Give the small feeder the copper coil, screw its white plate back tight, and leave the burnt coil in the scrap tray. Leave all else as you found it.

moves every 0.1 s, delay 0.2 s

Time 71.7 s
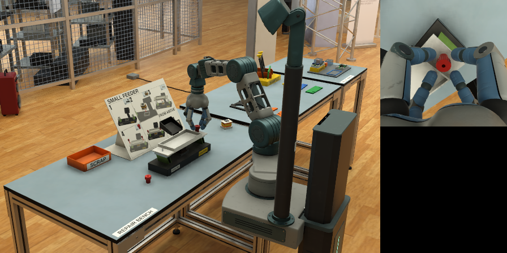C522 R507716776500600500581500441031t500475658i526500657m500526657r474500657e550634721

R500501500500472500500t500509496i489500495m500489495r510500495
R500501500500452500500t500524485i467500478m500467478r532500478e504504501
R500501500500442500500t500535476i453500460m500453460r547500460
R500500500500440500500t500536473i451500456m500451455r548500456
R500500500500440500500t500538471i450500452m500449451r550500452
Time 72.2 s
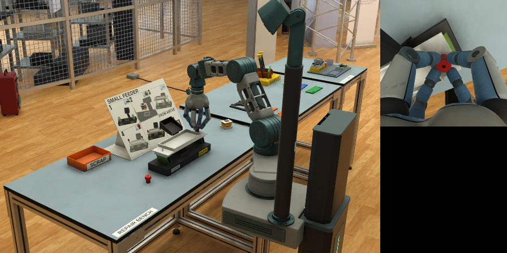C522 R507716776500600500599500487020t500481657i520500657m500520657r481500657e551635721

R500499500500440500500t500538471i449500450m500449449r550500450
R500499500500440501500m500448448e505504501
R500499500499440500500
R500499500500440500500
R500500500500440500500
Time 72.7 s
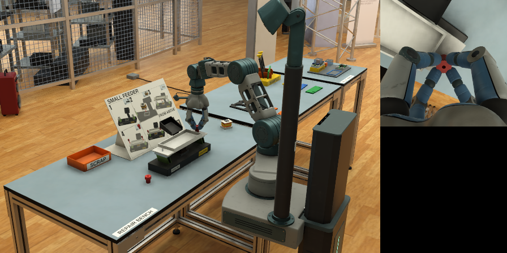C522 R507716776500600500556500583019t500482656i519500657m500519657r482500656e552636721

R500499500500440500500e503506502
R500499500499440500500
R500500500500440500500
R500500500500440500500
R500500500500440500500
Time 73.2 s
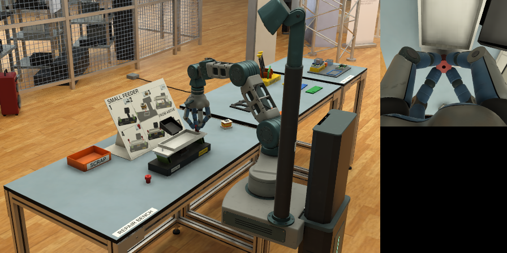C522 R507716776500600500452500588018t500482656i519500657m500519657r482500656e553638722

R500500500500440499500
R499500500500440499500e500506501
R500500500500440500500
R500500499500440500500
R500500499500441500500
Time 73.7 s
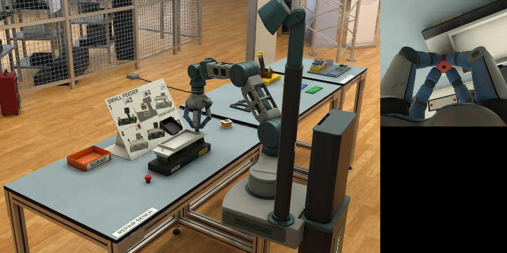C522 R507716776500600500400500497018t500482656i519500656m500519657r481500656e554640722

R500500499500441499500
R500500499500440500500
R500500499500440500500e501506501
R500500499501440500500
R500500499501440500500
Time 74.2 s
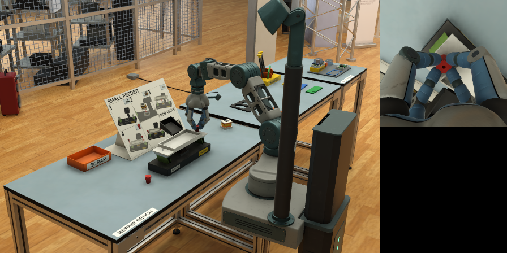C522 R507716776500600499456499410018t500482656i519500656m500519657r481500656e554641723

R500500499500444500500
R500500499500464500500
hold
hold
Ri449500449m500448447r550500450
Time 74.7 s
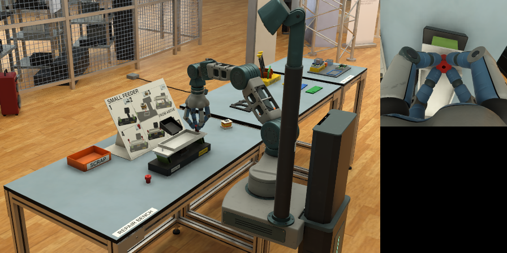C522 R507716776500600500540500408018t500482656i519500657m500519657r482500656e554642723

hold
Rt500521488i468500479m500468478r531500479
R500499499500502500500t500501500i500500501m500500501r500500499
R500499499500505500500t500498500i502500500m500502500r498500500
R500499500500508500500t500496500i504500500m500504500r496500500
R500499500500521500500t500492499i508500499m500509499r492500500
R500499500500541500500t500490500i510500500m500510500r490500501e501501500
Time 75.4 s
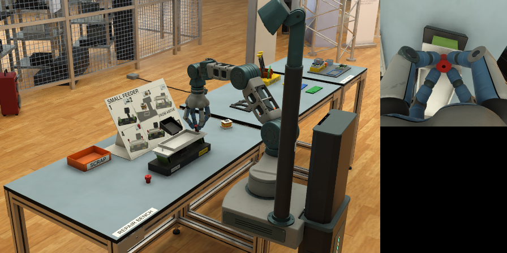C522 R507716776500600500535500406025t500478657i522500657m500522657r478500657e554641722

R500499500500555500500t500493500i507500500m500507500r493500500
R500500500500559500500r497500500
R500500500500559500500r499500500
R500500500500559500500
R501500500500560500500e500499500
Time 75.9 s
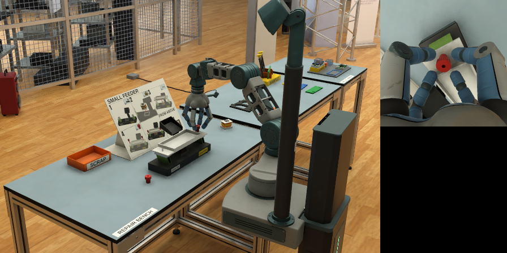C522 R507716776500600500446500416042t500469657i531500657m500531657r470500657e554640722

R500500500500560500500
R500500500500559500500
R499500500500559500500
R500500500500559500500
R500499500500559500500e500500500
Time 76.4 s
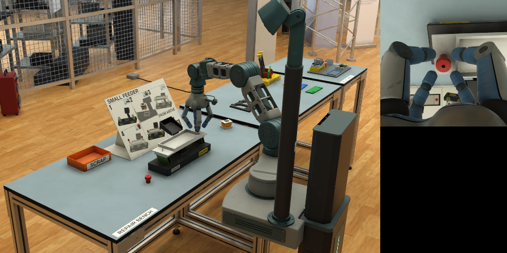C522 R507716776500600500400500509042t500469657i531500657m500531657r470500657e553639722

R500500500500559500500
R500500500500559501500
R500500500500559501500
R500500499500559500500
R500500500500560500500
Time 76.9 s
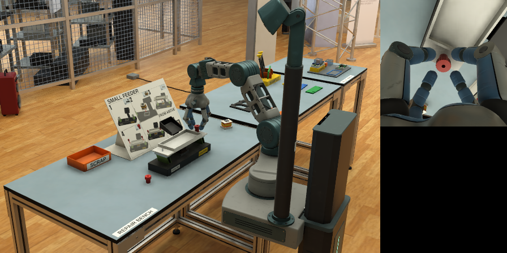C522 R507716776500600501461499592042t500469657i531500657m500531657r470500657e553637722

R500500500500560500500e500499499
R501500500500559500500
R501500500500559501500
R499500500500559501500
R499499500500559500500
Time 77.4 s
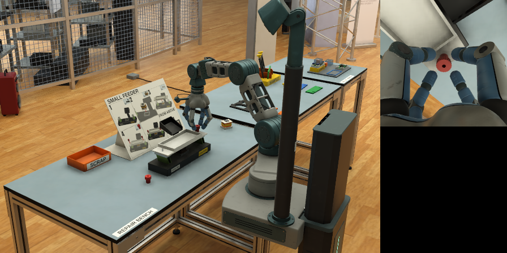C522 R507716776500600500564500577042t500469657i531500657m500531657r470500657e552636721

R500499500500560500500e499499500
R500500500500560500500
R501500500500559500500
R500500500500559500500
R499500499500546500500
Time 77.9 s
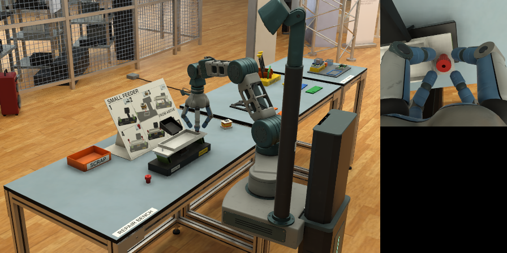C522 R507716776500600500598500479042t500469657i531500657m500531657r470500657e551634721

R500500500500523500500
R501500500
hold
hold
Rt500510500i489500500m500489500r511500500
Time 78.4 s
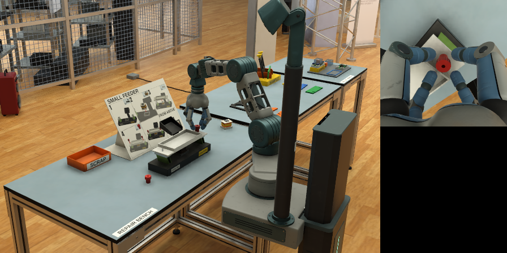C522 R507716776500600500581500441042t500469657i531500657m500531657r470500657e550634721

R500501500500499500500
R500501500500496500500t500511500i489500500m500488500r512500500
R500501500500490500500t500503499i494500498m500493498r506500498
R500500500500472500500t500516491i475500485m500475485r525500485e503504501
R500499500500452500500t500530479i456500464m500457464r544500464
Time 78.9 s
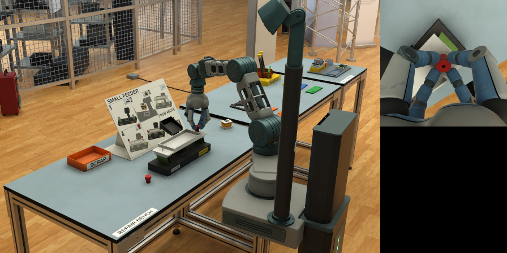C522 R507716776500600500585500447023t500479657i521500658m500521658r479500658e550634721

R500498500500442500500t500537471i449500449m500449449r551500449
R500498500500440500500t500535473i450500451m500450451r550500450
R500497500500440500500
R500497500500440501500e506504501
R500497500500440501500
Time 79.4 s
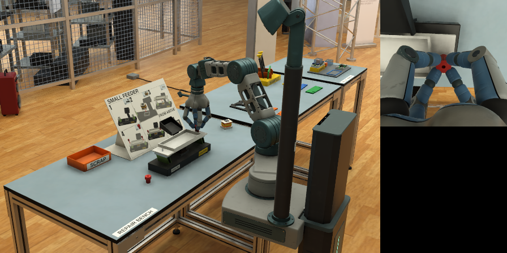C522 R507716776501600500591499541019t500481655i519500656m500518656r481500656e551635721

R500497500500440501500
R500498500500441500500
R500498499500440500500
R500498499500440500500
R500498499500440500500e503505502
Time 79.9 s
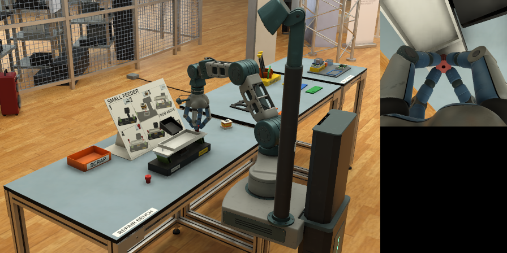C522 R507716776500600501505499600019t500481655i519500656m500518656r482500656e552637721

R500498499499440500500
R500498499499440500500
R500498499500441500500
R500498499500440500500
R500498499500440499500
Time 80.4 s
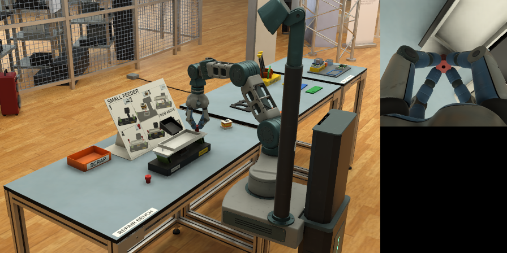C522 R507716776499600500414499550019t500481655i519500656m500518656r481500656e554638722

R500498499500440499500e500506501
R500498499500440500500
R500498499500440500500
R500498499500441500500
R500498499500441500500
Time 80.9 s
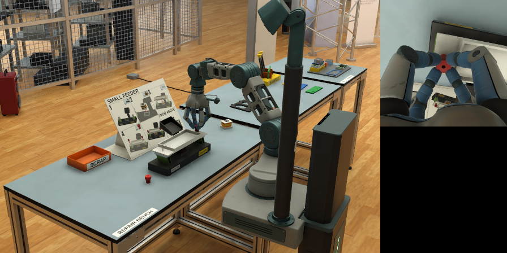C522 R507716776500600500416499446019t500481655i519500656m500518656r482500656e554640722

R500498500501440500500
R500498500501440500500e501503499
R500498500501440500500
R501499500500444500500
R500497500500464500500t500534475m500450450
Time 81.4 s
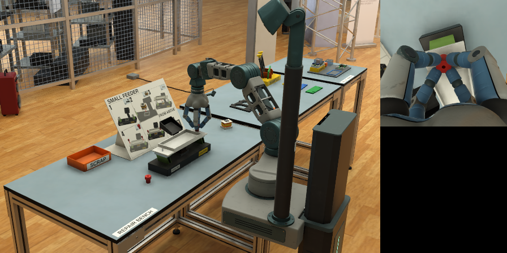C522 R507716776500600500510500400018t500481655i519500656m500519656r482500656e554641722

R500494500
hold
hold
hold
R502489500500504500500
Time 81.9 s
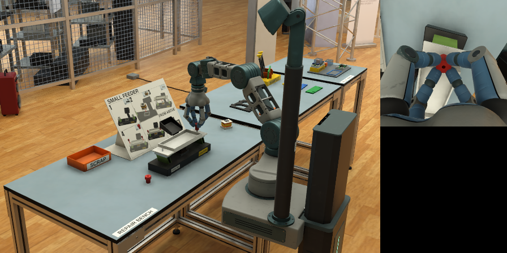C522 R507714776500600500540500408018t500481655i519500656m500519656r482500656e554641722

R506480501500511500500e505498499
R515486505500527500500
R524499508500543500500
R527508510500551500500
R526511508499553500500
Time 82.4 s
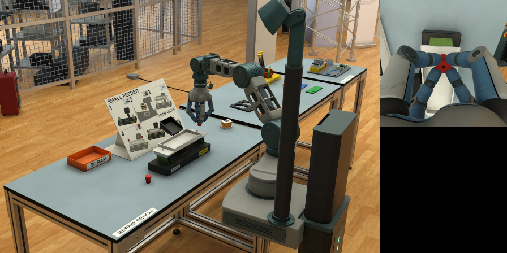C522 R513709778500600500504500400018t500481655i519500656m500519656r482500656e558639722

R524514508499553500500
R522517508500553499500e511503501
R521520507500554499500
R519522505500553500500
R518523505500553500500
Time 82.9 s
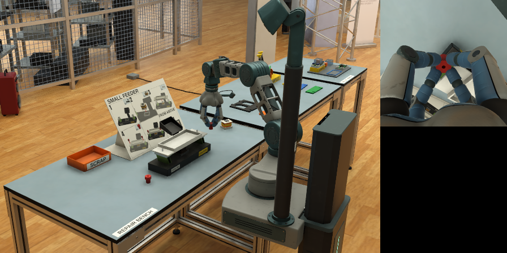C522 R525718782500600500419500441018t500481655i519500656m500519656r482500656e564639723

R517524506500553500500
R517525506500553500500e507506506
R516526505500552500500e507507505
R514528504500542500500t500533476m500450449
R509529503500530500500
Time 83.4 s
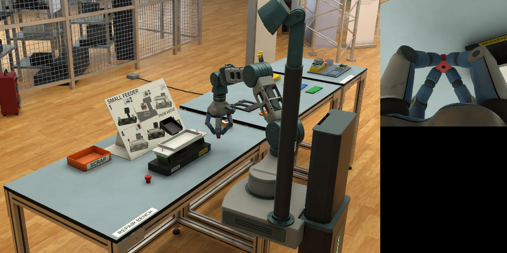C522 R534731785500600500406500533018t500481655i519500656m500519656r482500656e567641726

R504524502501516500500
R502517500
R500508500
R500503500
hold
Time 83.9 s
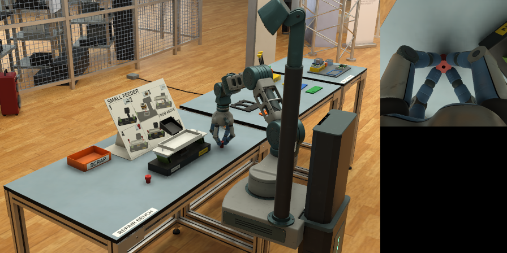C522 R537742786500600500419500558018t500481655i519500656m500518656r482500656e567644729

hold
Rt500518490i470500480m500469479r531500480
Rt500499500i501500500m500499500r501500500
Rt500498500i502500500m500502500r498500500
Rt500497500i504500500m500504500r496500500
Rt500490501i511500500m500513500r488500500
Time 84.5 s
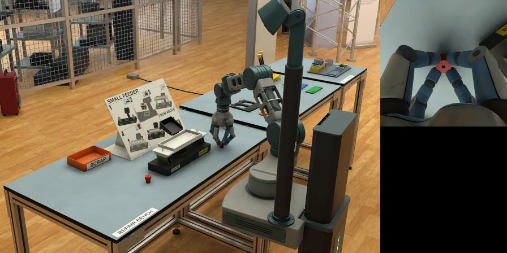C522 R537741786500600501418499558023t500478655i521500656m500520657r480500657e567644729

Rt500480501i519500500m500521500r479500500
Rt500484502i516500501m500516501r483500501
Rt500492501i509500501r491500501
hold
hold
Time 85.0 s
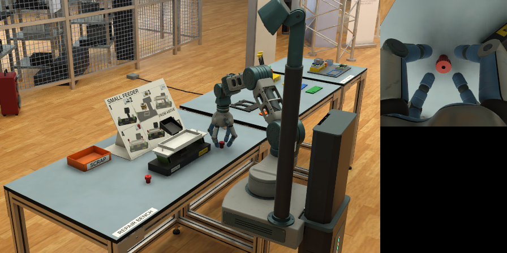C522 R537742786500600500418500558060t500460657i539500657m500539657r461500657e567644729

R500493500
R500482500
R497469497500499500500
R493460493500498500500
R487456488499496500500
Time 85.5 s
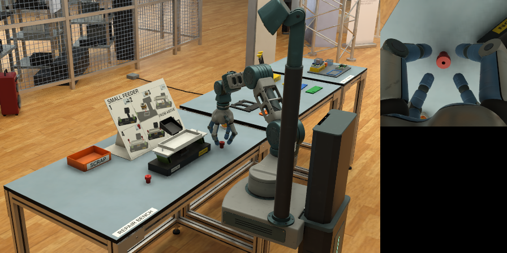C522 R536735786500600501418499557060t500461657i540500657m500539657r461500658e568641727

R481456484499494500500
R475462479500493500500e496489483
R468471472500493500500
R464482468499494499500
R461491466499494499500
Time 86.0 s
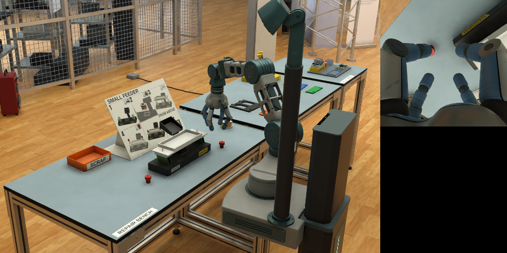C522 R525714776499600501413499549060t500461657i539500657m500539657r461500658e566634718

R460496465500494500500
R461497464500494500500
R460496465499494500500
R460495466499494500500
R465492469500495501500
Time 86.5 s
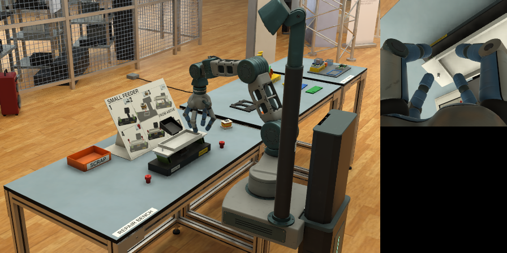C522 R505711757500600500408500539060t500461657i539500657m500539657r461500658e558631710

R472490475500496501500
R482493484499497500500e492502497
R492497493e497504500
hold
hold
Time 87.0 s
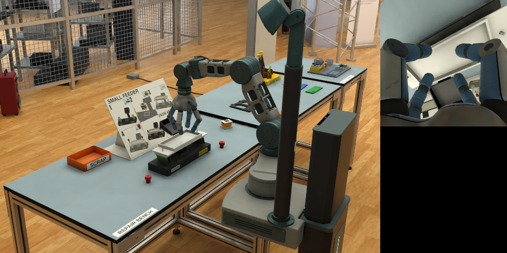C522 R492707746500600500406500533060t500461657i539500657m500539657r461500658e552631707

hold
Rt500499500i501500500r499500500
Rt500492503i513500503m500508503r488500502
Rt500475505i542500502m500525505r463500503
Rt500462503i561500495m500543502r433500491
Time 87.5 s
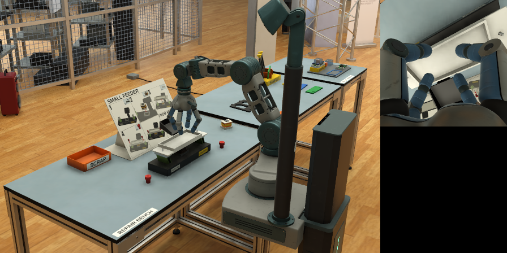C522 R492707746500600500406500533063t500459658i542500658m500541658r459500658e552631707

Rt500458498i566500482m500545498r435500485
Rt500469495i543500483m500533495r450500479
Ri528500483r478500487
Ri514500489r488500491
Rr493500494
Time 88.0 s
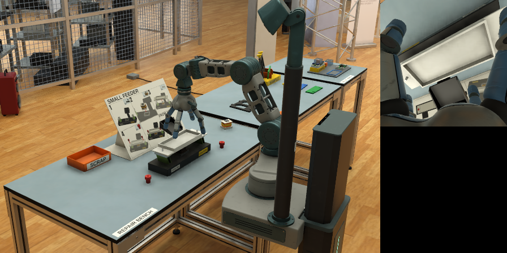C522 R492707746500600500406500533160t500408658i616500645m500591658r383500644e552631707

R499501501t500506500m500495500
R495507503t500512500m500488500
R491514506t500512500
R490518507t500504501m500495502
R491517506t500520503i498500502m500469503r502500502
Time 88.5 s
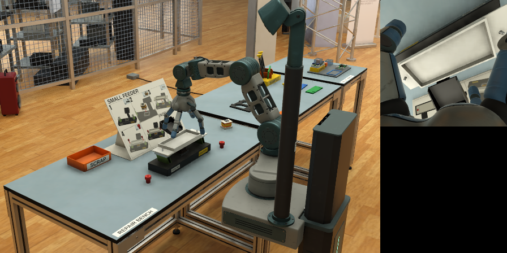C522 R490710747500600500406500533147t500418658i624500638m500583658r376500638e550632709

R495516504t500507501i499500500m500490502r501500500
R498516502t500524500i498500502m500464499r503500502
R500515500t500492498i501500499m500511497r499500499
R500513500t500489498m500516497
R500508500m500524497
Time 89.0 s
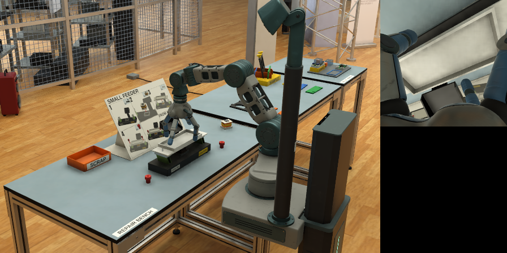C522 R488719749500600500406500533102t500436660i622500640m500557661r378500640e546635711

R500503500m500512497
Rm500504498
hold
hold
Rt500511500m500488501
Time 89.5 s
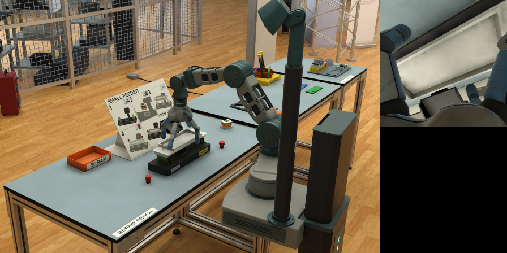C522 R488721749500600500406500533140t500421658i624500639m500580657r376500638e546636711

Rm500487501
Rt500511499m500487500
Rt500511500m500489500
Rt500512500m500489500
Rt500512500m500488500
Rt500512500m500488500
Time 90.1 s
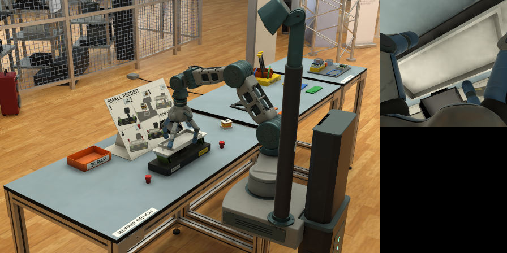C522 R488721749500600500406500533105t500439658i624500639m500562658r376500638e546636711

Rt500505499m500493499
Rt500519496i498500502m500470493r504500504
Rt500535488i495500504m500446478r507500506
Rt500545481i493500506m500434464
Ri493500506m500435465r507500505
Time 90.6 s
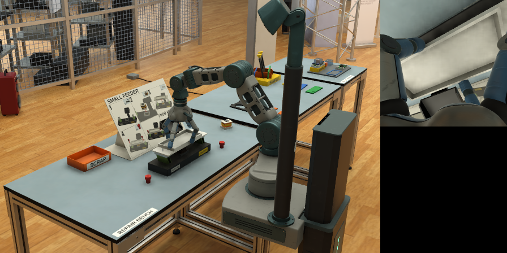C522 R488721749500600500406500533087t500448657i622500640m500554657r379500641e546636711

Rt500545481i493500505m500433463r507500505
Rt500544482i493500505m500434464r507500505
Rt500543483i493500505m500435465r507500505
Rt500542483i493500505m500436466r507500505
Ri493500505m500436467r507500505
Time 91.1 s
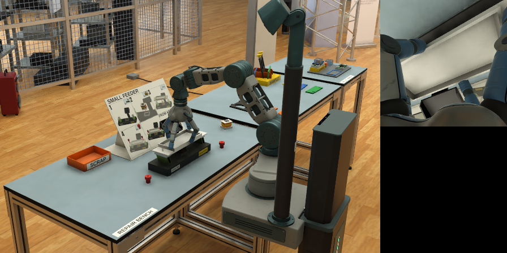C522 R488721749500600500406500534086t500449656i612500648m500554657r386500646e546636711

hold
R499496500500500500500t500541484i496500503r507500505
R499493500500501500500i498500501
R500489500
R500488500
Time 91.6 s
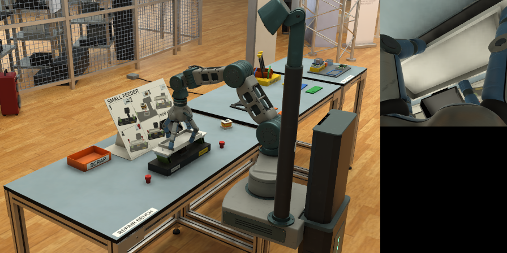C522 R488720749500600500406500535086t500449656i611500649m500554657r386500647e546635711

R500487500500500500500
R500489500m500437467r507500505
R500493500
hold
Rr503500502
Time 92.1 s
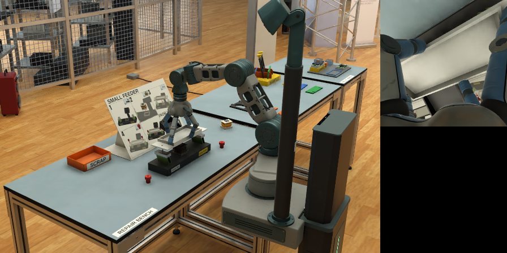C522 R488715749500600500406500535086t500449656i612500648m500554657r387500648e547634710

hold
hold
R509494491
R517491481r505500503
R519498467
R515509457
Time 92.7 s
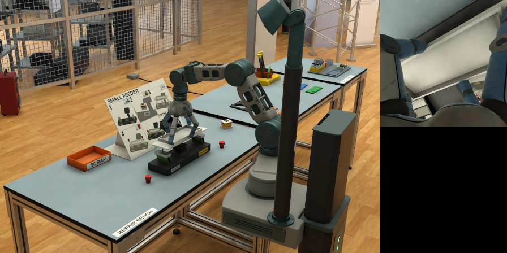C522 R490714747500600500406500535086t500449656i612500648m500554657r388500648e551631708

R512515452r507500505
R511515450
R507517450t500541485
R500519451m500437468r502500501e502499485
R491522454e493504488
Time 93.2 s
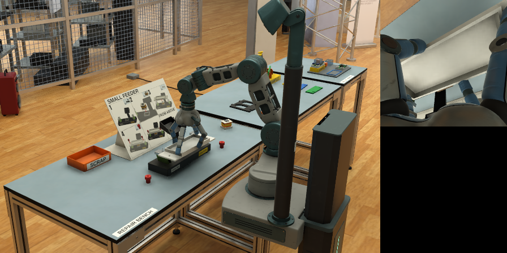C522 R497720723500600501406499535086t500449656i612500648m500554657r389500649e559626697

R485524458
R481527465
R482529473
R489529484
R496527494
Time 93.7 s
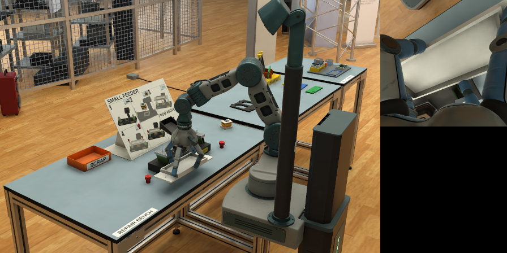C522 R491733702500600500406500535086t500449656i613500648m500554657r389500649e550630692

R500520499
R501513501
hold
R500502500
hold
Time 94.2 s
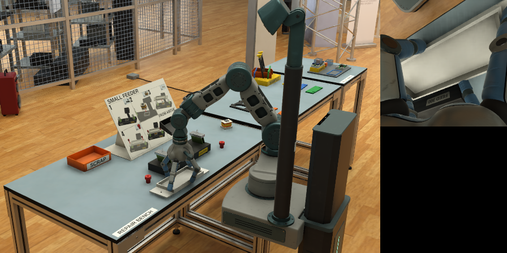C522 R489744699500600501406500535086t500449656i612500648m500554657r388500648e544633692

R500501500
hold
R500501500t500521495i499500501m500464490r501500501
Rt500499500i501500500m500500501r501500500
Rt500498500m500502500
Rt500496500m500504500
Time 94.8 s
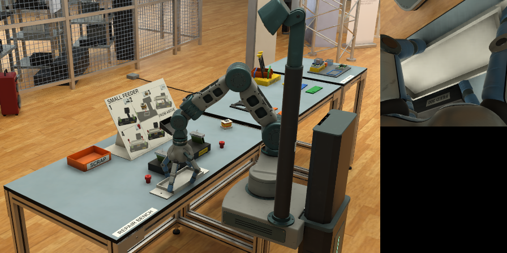C522 R489744699500600502406500535088t500448656i612500648m500555657r388500648e544633692

Rt500489500i503500498m500509499r498500498
Rt500483500i507500494m500514499r494500495
Rt500488501i509500493m500509500r494500495
Rt500495501i506500495m500504500r489500490
Ri505500495r493500494
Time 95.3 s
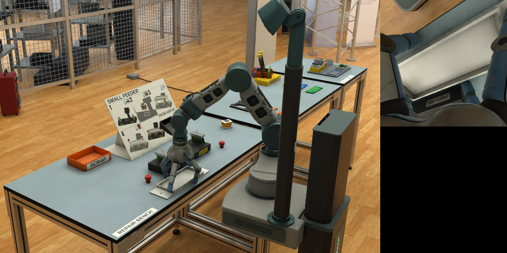C522 R489744699500600501406500535117t500432657i618500644m500568657r383500644e544633692

Ri504500497
R500495501
R500486500
R500477500
R500470500
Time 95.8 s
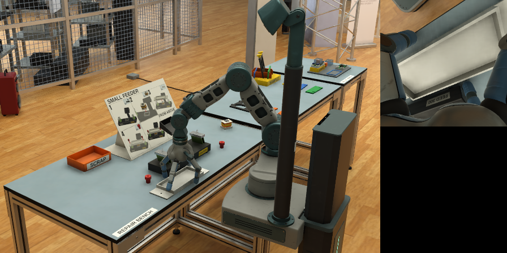C522 R489742699500600500406500535117t500432657i624500638m500568657r376500638e546632692

R500471500
R500477500
R500486500
hold
hold
